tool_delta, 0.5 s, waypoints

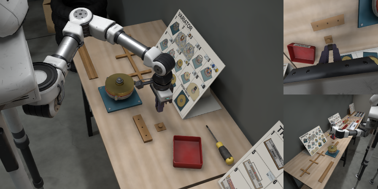R 95 1027 927, -1 100 0, -35 0 94, 14. Base. Camera 1982, 2 72 70, 100 -3 0

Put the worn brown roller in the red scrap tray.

R449335537500499500486 B500500500
